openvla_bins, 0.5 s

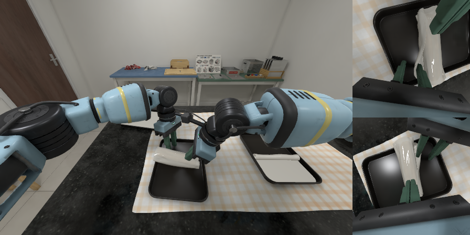R 44 135 412, -40 66 64, 21 -61 76, 0. L -20 117 488, 10 92 37, -56 36 -75, 29. Base. Head 0 35. Camera 396, 0 -82 -57

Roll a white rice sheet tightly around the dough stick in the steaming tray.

128 129 129 128 128 128 12 128 127 129 166 126 129 66 128 128 128 128 128
